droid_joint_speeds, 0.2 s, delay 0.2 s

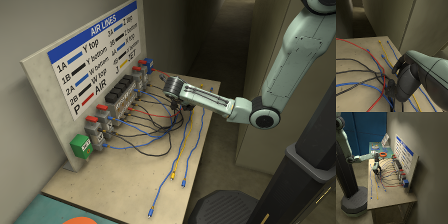R joints -45 -1 105 -39 -109 132, 450 161 80, 40 10 -91, 1 -99 -11, 10, tips 22 36 128, 24 77 131, 8 53 89, -13 48 79. Torso joints 794. Base. Camera -246 604 762, 66 -36 -66, -48 -88 0

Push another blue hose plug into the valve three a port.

[0.39, 0.16, -0.36, -0.01, -0.06, 0.35, 0.92, 0.000, 0.000, 0.000, 0.000, 0.000, 0.000, 0.000, 0.000, 0.000, 0.000, 0.000, 0.000, 0.000, 0.000, 0.000, 0.00]
